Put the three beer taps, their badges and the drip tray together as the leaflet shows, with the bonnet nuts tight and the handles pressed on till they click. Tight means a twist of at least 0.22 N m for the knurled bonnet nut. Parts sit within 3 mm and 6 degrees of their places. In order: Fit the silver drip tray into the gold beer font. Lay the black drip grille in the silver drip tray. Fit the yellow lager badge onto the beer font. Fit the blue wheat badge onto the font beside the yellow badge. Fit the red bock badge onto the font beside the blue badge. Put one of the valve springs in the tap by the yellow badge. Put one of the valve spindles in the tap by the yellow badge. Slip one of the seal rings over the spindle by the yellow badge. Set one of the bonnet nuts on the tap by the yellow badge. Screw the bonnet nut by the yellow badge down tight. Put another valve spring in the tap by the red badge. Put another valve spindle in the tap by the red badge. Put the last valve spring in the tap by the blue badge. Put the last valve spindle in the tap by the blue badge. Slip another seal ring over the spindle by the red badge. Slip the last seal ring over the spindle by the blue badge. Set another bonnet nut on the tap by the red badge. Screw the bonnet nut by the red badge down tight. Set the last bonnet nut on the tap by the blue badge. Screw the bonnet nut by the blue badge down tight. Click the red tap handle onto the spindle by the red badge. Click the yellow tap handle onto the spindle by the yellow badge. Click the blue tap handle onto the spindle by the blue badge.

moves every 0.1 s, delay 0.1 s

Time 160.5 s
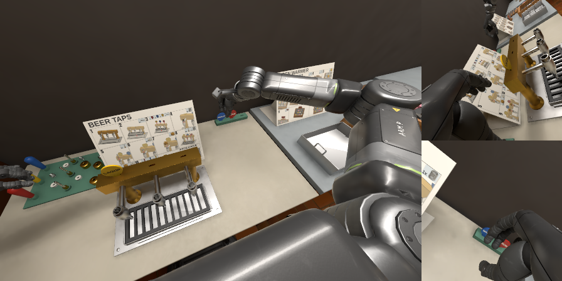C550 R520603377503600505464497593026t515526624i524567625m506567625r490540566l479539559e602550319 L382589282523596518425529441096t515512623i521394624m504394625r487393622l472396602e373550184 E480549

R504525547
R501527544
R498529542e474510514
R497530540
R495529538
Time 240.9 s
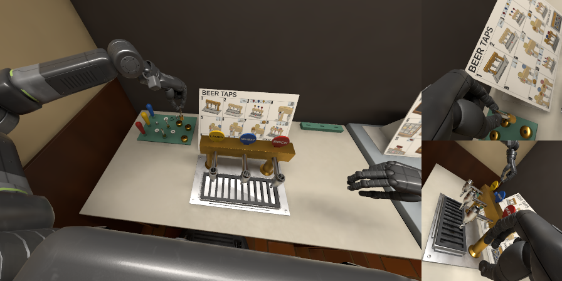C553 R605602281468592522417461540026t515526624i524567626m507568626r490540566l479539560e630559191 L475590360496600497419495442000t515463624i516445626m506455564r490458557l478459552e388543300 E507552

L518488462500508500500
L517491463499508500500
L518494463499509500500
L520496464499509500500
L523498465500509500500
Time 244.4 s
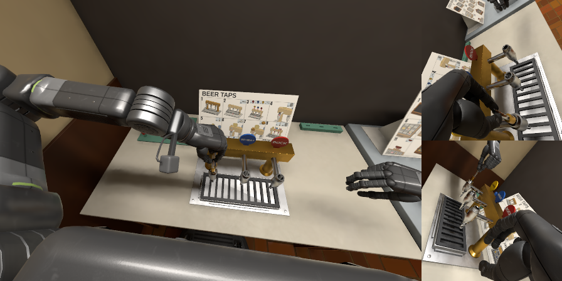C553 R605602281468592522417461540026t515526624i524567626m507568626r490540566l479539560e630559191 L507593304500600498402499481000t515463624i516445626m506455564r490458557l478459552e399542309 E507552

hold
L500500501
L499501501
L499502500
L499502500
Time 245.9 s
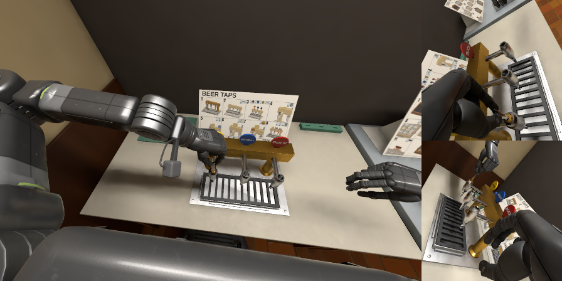C553 R605602281468592522417461540026t515526624i524567626m507568626r490540566l479539560e630559191 L507598304500600498402499481000t515463624i516445626m506455564r490458557l478459552e400545310 E507552

L499504501
L499504501
L499504500
L499504500
L499504500
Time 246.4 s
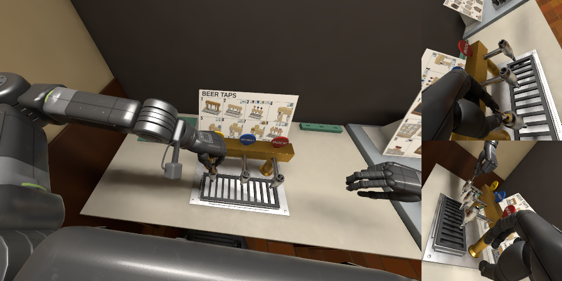C553 R605602281468592522417461540026t515526624i524567626m507568626r490540566l479539560e630559191 L507600304500600498402499481000t516463624i517445626m506455564r490458557l478459552e400546310 E507552

L499499501
hold
hold
hold
hold
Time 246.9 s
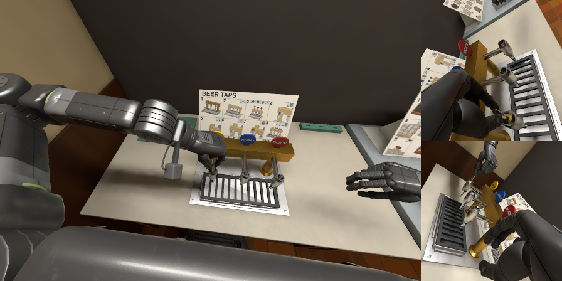C553 R605602281468592522417461540026t515526624i524567626m507568626r490540566l479539560e630559191 L507600304500600498402499481000t516463624i517445625m506455564r490458557l478459552e400546310 E507552

hold
Lt501493498i500507498r499499500
Lt500499500i499499500m500500501
Lt500515503i498481503m500501503r500500501
Lt500528503i498468503m500501504r500501504l501500502
Lt500542499i498456498m500501508l501502503
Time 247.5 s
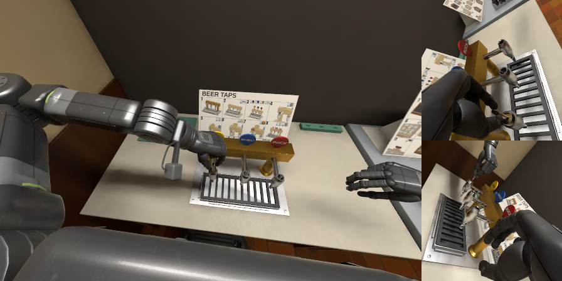C553 R605602281468592522417461540026t515526624i524567626m507568626r490540566l479539560e630559191 L507600304500600498402499481011t516471626i515434628m506456566r490458558l478459552e400546310 E507552

Lt499534496i500469495r500503505l500501504
Lt499522495i501483496m500500505r500502504
Li501492498l500500502
Lr500500502l500500502
Lt500501500
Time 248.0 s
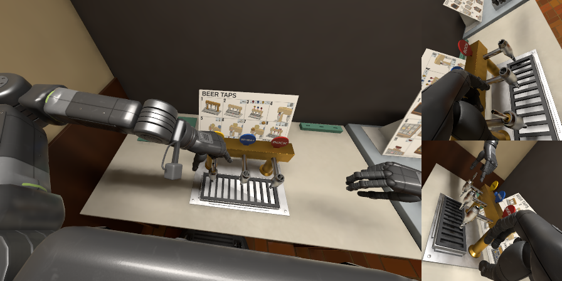C553 R605602281468592522417461540026t515526624i524567626m507568626r490540566l479539560e630559191 L507600304500600498402499481071t515512623i515396624m506457574r490461564l478460557e400546310 E507552

Lr500499501l500500502
Li500499500r500499501
hold
Lt500498501i500501501
L498493501500500501500t500493502i500506502
L497484501500499503500t500488501i500511501
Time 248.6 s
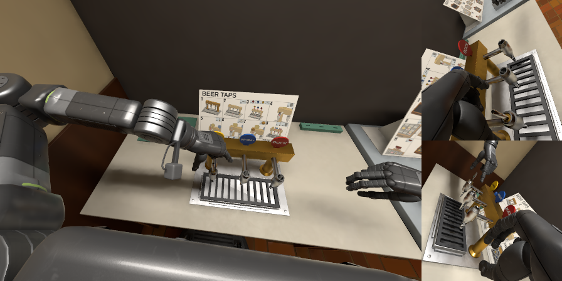C553 R605602281468592522417461540026t515526624i524567626m507568626r490540566l479539560e630559191 L507600304500600498402499481071t515512623i515395624m506456574r490460566l478460559e400546310 E507552

L495478505501498504500t500487501i500515499
L493478510501497503500i500511496
L485482521500494502500i500510488
L477487533500492501500i501511484
L473492539500491500500t500500497i501510487
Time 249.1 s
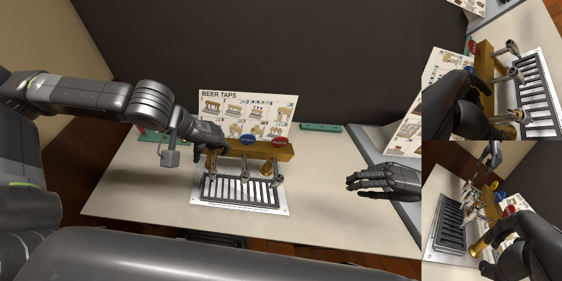C553 R604603281468592522417461540026t515526624i524567626m507568626r490540566l479539560e629560191 L504592308495600498403495476045t515496626i515415620m506456574r490460566l478460559e398540309 E507552

L473496540500490500500t500495493i501508494
L474500538500490500500t500490486i500503499
L474502539500490500500t501489484i500503500e486502486
L475502539500490500500t501490488i500501500
L476501539500490500500t500499500i500502500
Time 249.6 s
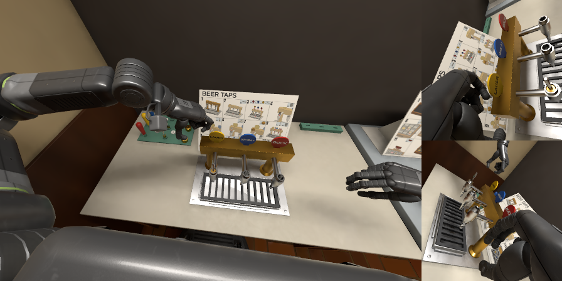C553 R605602281468592522417461540026t515526624i524567626m507568626r490540566l479539560e630559191 L491590327496600497408495461030t516486612i516427608m506456574r490460566l478460559e389542300 E507552

L475502538500490500500t499500502i500504499m500500498r500500498l501500499
L475503537500490501500t500498498i500500499m500500501r501500500l501501500
L475505536501490501500t501499496i500499500m500500501r500500501
L476507536501490501500t501499497m500500501r500500501
L476510535502490501500t501499499
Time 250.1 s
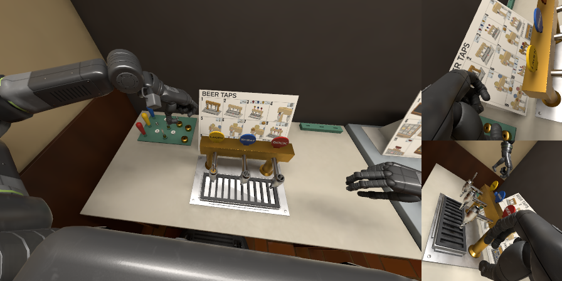C553 R605603281468592522417461540026t515526624i524567626m507568626r490540566l479539560e630560191 L479591346495600497416494446024t516481607i517428607m506457574r491460566l479461559e386544297 E507552

L477512536502490501500t500497499i500502499m500500499r500500499
L477515536502490501500t500499500i500499500m500500499r499500500e502502502
L476517537501490501500i500501500r499500500
L476518536501490501500t500499500i500499500m500500501r500500501
L476518534501490501500i500499500m500500501
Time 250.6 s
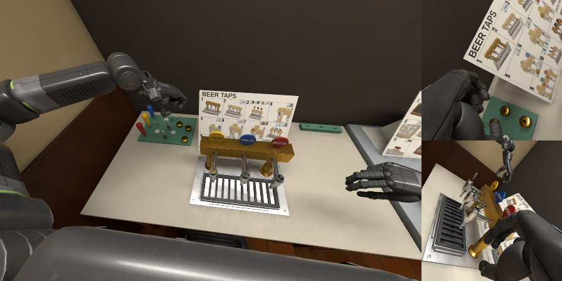C553 R605603281468592522417461540026t515526624i524567626m507568626r490540566l479539560e630560192 L467598364494600498427494432023t517480606i517428607m506456574r490460566l479461559e386547297 E507552

L477518534502490501500t500499500
L478517533502490501500
L477517534502490502500r500500499
L476517535501490502500
L475517537501490502500
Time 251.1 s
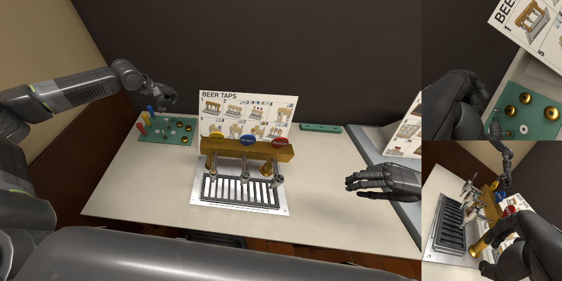C553 R605603281468592522417461540026t515526624i524567626m507568626r490540566l479539560e630560191 L455607381493600498439494421022t516479606i517427607m506456574r490460566l479461559e388550300 E507552

L475517537501490502500e513504512
L476517537502490502500
L476519535502490502500
L478521531502490502500
L479522527502490502500
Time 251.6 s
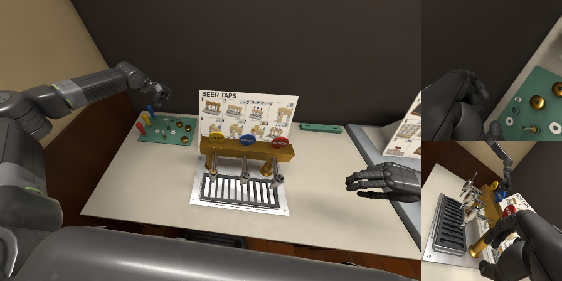C553 R605603281468592522417461540026t515526624i524567626m507568626r490540566l479539560e630559191 L443616399490599498454494411022t516479606i517427607m506456574r490460566l479461559e395553306 E507552

L481528522501492502500
L482534518501494502500
L487540512
L494540506e512518505
L498538501501499500500
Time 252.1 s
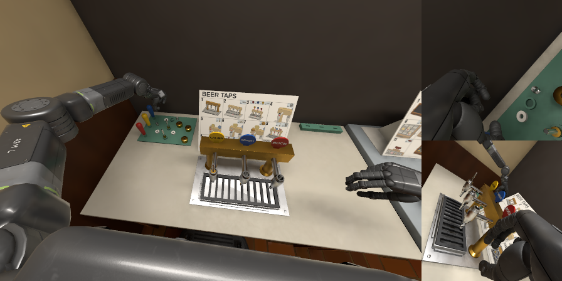C553 R605603281468592522417461540026t515526624i524567626m507568626r490540566l479539560e630559191 L433631410487599498465494406022t516479606i517427607m506456574r490460566l479461559e403561311 E507552

L499534500
L500527500
L500520500
L500512500
hold
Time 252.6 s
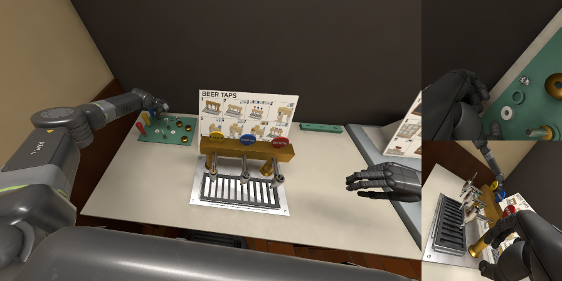C553 R605603281468592522417461540026t515526624i524567626m507568626r490540566l479539560e630559191 L433646410487599498466494406022t516479606i517427607m506456574r490460566l479461559e408569312 E507552

hold
hold
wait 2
L500499499
hold
hold
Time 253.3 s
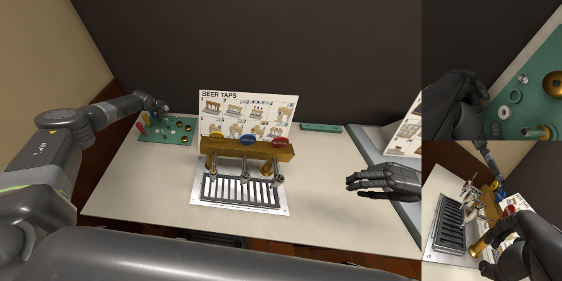C553 R605603281468592522417461540026t515526624i524567626m507568626r490540566l479539560e630559191 L433648410487599499466494406022t516479606i517427607m506456574r490460566l479461559e408570312 E507552

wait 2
L500501500
hold
L500503499
L499503499
L500505500
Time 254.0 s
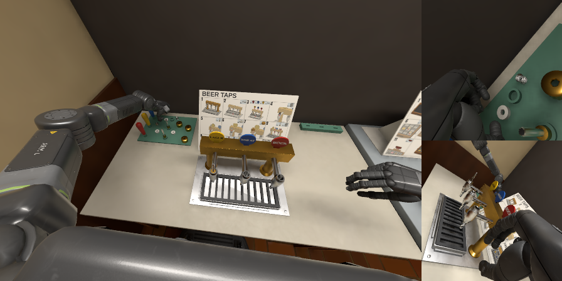C553 R605603281468592522417461540026t515526624i524567626m507568626r490540566l479539560e630559191 L433648410487599499466494406022t516479606i517427607m506456574r490460566l479461559e408570312 E507552

L500504500
L500504500
L500504500
L500505501
L500505500
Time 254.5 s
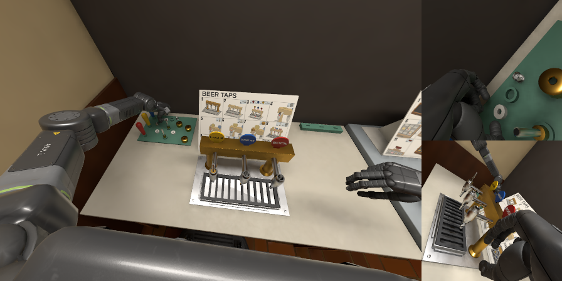C553 R605603281468592522417461540026t515526624i524567626m507568626r490540566l479539560e630559191 L433651410487599499466494406022t516479606i517427607m506456574r490460566l479461559e409571312 E507552

L499504500
L499504500
L500504501
L500504500
L500504500
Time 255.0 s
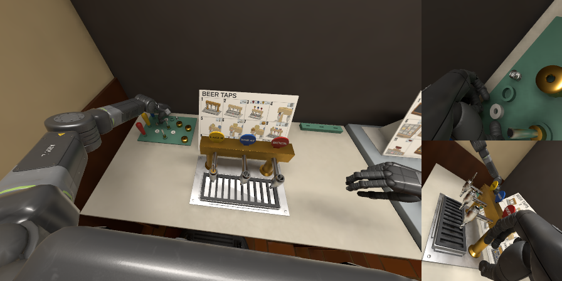C553 R605603281468592522417461540026t515526624i524567626m507568626r490540566l479539560e630559191 L433653410487599499466494406022t516479606i517427607m506456574r490460566l479461559e411573313 E507552

L499504500
L500504500
L499504500
L499504500
L499504500
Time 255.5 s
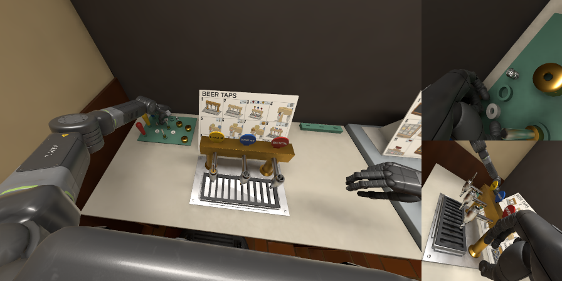C553 R605603281468592522417461540026t515526624i524567626m507568626r490540566l479539560e630559191 L433655410487599499466494406022t516479606i517427607m506456574r490460566l479461559e412574313 E507552

L499504500
L499504500
L499504500
L499505500i500500501
L499500500
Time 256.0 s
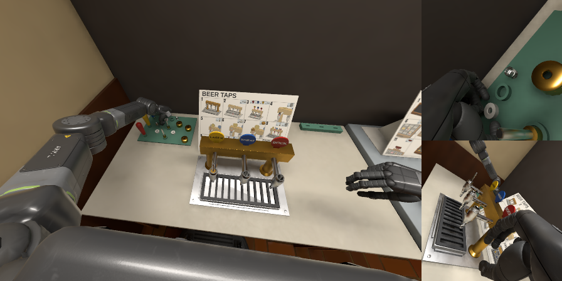C553 R605603281468592522417461540026t515526624i524567626m507568626r490540566l479539560e630559191 L433657410487599499466495406022t516479606i517428606m506456574r490460566l479461559e413576313 E507552

hold
hold
Li499499501
L499500499
Li499498502
Lt501495500i501504501
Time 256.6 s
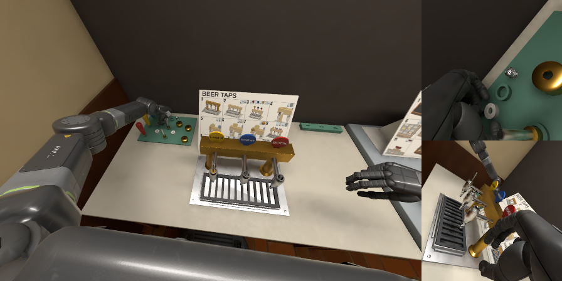C553 R605603281468592522417461540026t515526624i524567626m507568626r490540566l479539560e630559191 L433656410487599499466495406022t516479606i517428607m506456574r490460566l479461559e412575313 E507552

Li501505500
Li501505500
Lt500498500i500505500
Li500505500
Lt500498500i500505500
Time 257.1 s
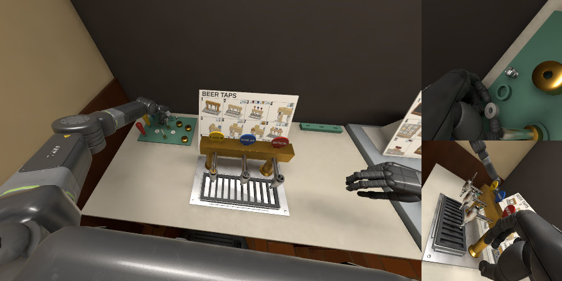C553 R605603281468592522417461540026t515526624i524567626m507568626r490540566l479539560e630559191 L433656410487599499466495406014t517474606i518433608m506456574r490460566l479461559e412575313 E507552

Lt500497500i500505500
Lt500500499i500500501
L499501500t500499499i500502499m500500499r500500499
Lt500497498i500503498m500500497r500500497l500500498
hold
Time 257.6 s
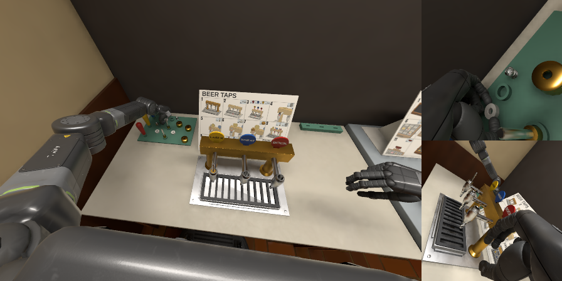C553 R605603281468592522417461540026t515526624i524567626m507568626r490540566l479539560e630559191 L433656410487599499466495406011t517473606i518437608m506457574r490460566l479461559e412575313 E507552

Lt501497499i501504499m500500497r500500497l501500497
Lm500500497r500500497
Lt500498499m500500497r500500497l501499497
Lm500500497r500500497
hold
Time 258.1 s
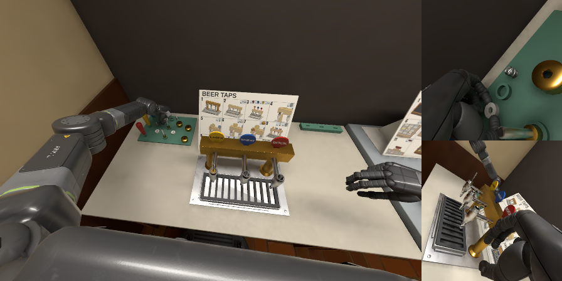C553 R605603281468592522417461540026t515526624i524567626m507568626r490540566l479539560e630559191 L433656410487599499466495406009t518471606i518437607m506456569r490460561l479461555e412575313 E507552

Li500504499m500500497r500499498l500499499
hold
hold
Lm500499499r499499499l500499499
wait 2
L499499500
L499497500
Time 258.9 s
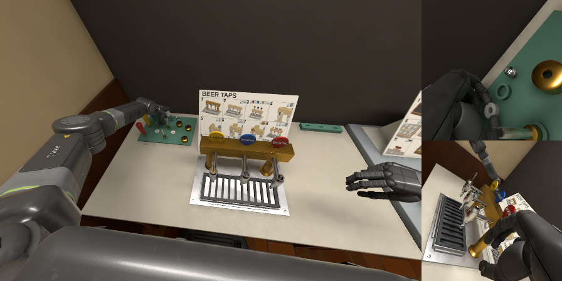C553 R605603281468592522417461540026t515526624i524567626m507568626r490540566l479539560e630559191 L433656410487599499466495406010t518471606i518437607m506455565r490459558l479459552e412575313 E507552

L499495500
L499492500t499499499r500499499
L499489500t499500500i500503499m500500501r500499500l500500501
L499488500m500500502r500500501l500501501
L500489500m500501502r500500502l500501502
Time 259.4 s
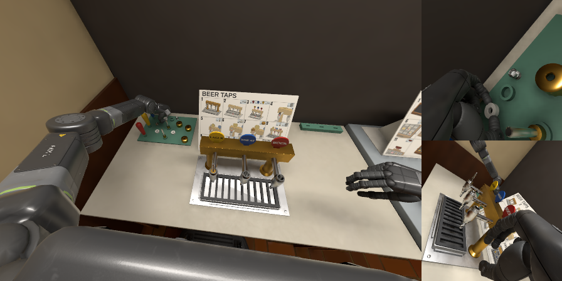C553 R605603281468592522417461540026t515526624i524567626m507568626r490540566l479539560e630559191 L433653410487599499466494406010t517471606i518437608m506455565r490458558l478459553e411574312 E507552

L500490501m500501502
L500490501
L499491500
L499493500
L500495500
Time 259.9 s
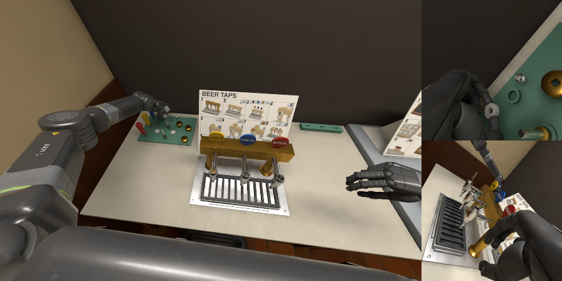C553 R605603281468592522417461540026t515526624i524567626m507568626r490540566l479539560e630559191 L433649410487599499466494406010t517472607i518437608m506456568r490458560l478460554e409571312 E507552

L500497500
hold
hold
L499493500
L499486499
L499477499500501500500
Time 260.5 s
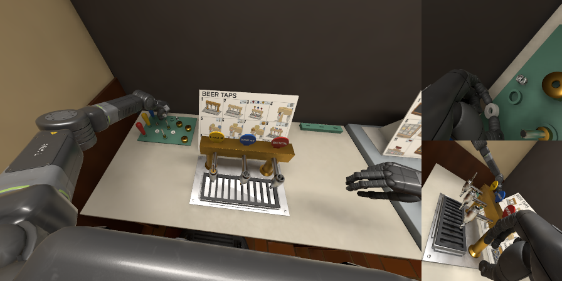C553 R605603281468592522417461540026t515526624i524567626m507568626r490540566l479539560e630559191 L433647410487599499466494406010t517472607i518437608m506456568r490458560l478460554e408570312 E507552

L499473499
L500468499
L501465499500501500500e490480498
L505464495500502500500
L509466491500503500500
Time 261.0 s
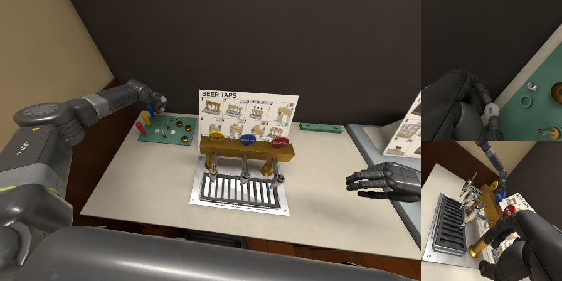C553 R605602281468592522417461540026t515526624i524567626m507568626r490540566l479539560e630559191 L434633410487599499465495407010t517472607i518437608m506456568r490458560l478460554e403563311 E507552

L514468486500504500500
L517472483499505500500
L518475480499507500500
L518477479500508499500
L519480477500510499500
